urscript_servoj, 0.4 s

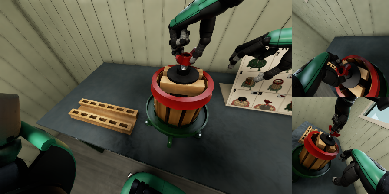R joints 84 59 -51 106 112 -65 -29, 521 -125 278, 10 29 -95, 31 90 31, 61, tips 15 9 124, 24 84 126, 6 85 126, -10 40 66, -21 39 60. L joints 149 15 -107 96 104 -108 129, 473 47 327, 1 0 -100, -50 -87 -1, 27, tips 15 -24 124, 24 -67 125, 6 -66 125, -10 -42 56, -22 -42 51. Torso joints 166. Base. Camera 177 35 466, 60 32 -74, 38 -92 -9
servoj([1.4687, 1.0340, -0.8913, 1.8417, 1.9557, -1.1358, -0.5044]) # right
rq_move(94) # right
set_thumb([0.015, 0.009, 0.124]) # right
set_index([0.024, 0.084, 0.126]) # right
set_middle([0.006, 0.085, 0.126]) # right
set_ring([-0.010, 0.040, 0.066]) # right
set_little([-0.021, 0.039, 0.060]) # right
servoj([2.5920, 0.2626, -1.8705, 1.6837, 1.8235, -1.8912, 2.2507]) # left
rq_move(183) # left
set_thumb([0.015, -0.024, 0.124]) # left
set_index([0.024, -0.067, 0.125]) # left
set_middle([0.006, -0.066, 0.125]) # left
set_ring([-0.010, -0.042, 0.056]) # left
set_little([-0.022, -0.042, 0.051]) # left
set_torso([0.166])
set_base([0.000, 0.000, 0.0000])

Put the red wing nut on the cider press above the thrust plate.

rq_move(92) # right
set_thumb([0.015, 0.008, 0.124]) # right
set_index([0.024, 0.085, 0.126]) # right
set_little([-0.021, 0.039, 0.059]) # right
servoj([2.5882, 0.2846, -1.8603, 1.7089, 1.8029, -1.8696, 2.2025]) # left
rq_move(223) # left
set_thumb([0.019, -0.052, 0.115]) # left
set_index([0.022, -0.052, 0.121]) # left
set_middle([0.006, -0.054, 0.120]) # left
set_little([-0.021, -0.042, 0.051]) # left
set_base([0.000, 0.000, 0.0002])
